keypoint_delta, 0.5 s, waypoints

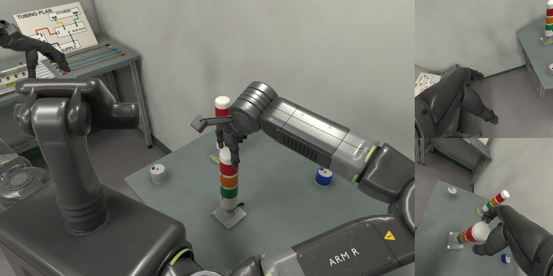R 32 482 544, 1 100 0, -27 0 96, 66, tips 15 6 125, 24 87 125, 6 87 126, -10 39 64, -21 39 58. L -490 372 799, 0 100 0, -50 0 -86, 96, tips 15 12 123, 21 -106 124, 4 -106 125, -13 -107 122, -28 -104 102. Base. Camera 732, -3 62 78, 100 5 0

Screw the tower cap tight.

R502501502535500564458499435t500511500i500487500m500487500r500501502l500500502 L500500501500501500500501500 B500500500
